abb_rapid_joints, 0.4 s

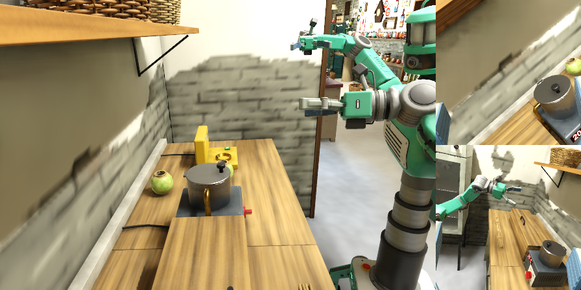R joints 147 46 58 100 27 -51 103, 413 -102 1402, -9 99 -7, 100 9 -1, 116. L joints 166 99 59 137 63 60 21, 430 445 1305, 100 -7 -7, -9 -92 -38, 116. Torso joints 289. Base. Camera 428 1074 1476, 29 -88 -38, -96 -29 -6
T_ROB_R: MoveAbsJ [147.4,45.8,57.9,100.1,27.5,-51.0,102.6], vmax, fine, tool0;
T_ROB_R: g_MoveTo 116.0;
T_ROB_L: MoveAbsJ [166.4,98.8,59.4,136.8,62.7,59.9,21.2], vmax, fine, tool0;
T_ROB_L: g_MoveTo 116.0;
Set_torso [288.9];
Set_base [0.0,0.0,0.0];

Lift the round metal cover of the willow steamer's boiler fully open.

T_ROB_R: MoveAbsJ [147.5,46.4,57.7,100.1,27.3,-51.4,102.7], vmax, fine, tool0;
T_ROB_L: MoveAbsJ [166.5,98.1,59.3,137.1,62.4,60.0,22.0], vmax, fine, tool0;
Set_base [31.9,71.5,-12.1];
